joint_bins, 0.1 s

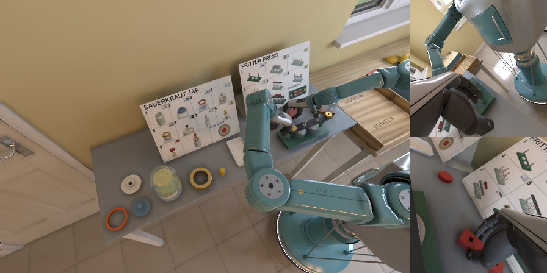R joints 94 14 -112 83 53 -43 64, 566 6 17, 0 0 -100, 88 47 0, 23, tips 16 28 124, 21 65 125, 5 65 125. L joints 103 63 -90 99 127 -81 -71, 431 259 193, 1 0 -100, 26 97 0, 45, tips 15 -17 125, 21 -77 125, 4 -77 126. Torso joints 295. Base. Camera 157 680 846, 50 -21 -84, -43 -90 -4

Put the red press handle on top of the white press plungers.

134 129 126 132 132 127 129 20 128 128 128 128 128 128 128 128 128 129 128 128 128 128 128 128 121 128 128 128 128 128 128 128 128 128 127 128 128 128
